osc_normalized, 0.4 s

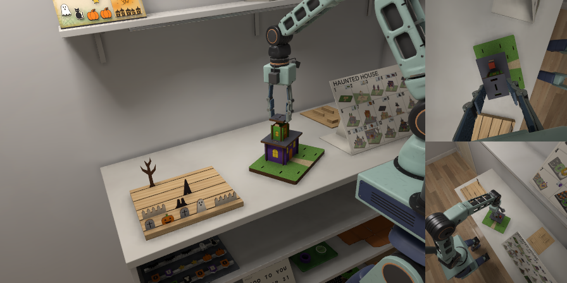R 496 128 200, 0 0 -100, -89 -45 0, 54. Base. Camera -416 768 650, 83 -33 -44, -41 -90 -10

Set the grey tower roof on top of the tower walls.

[-0.003, 0.002, -0.033, 0.000, 0.000, 0.000, 0.36, 0.000, 0.000, 0.000]
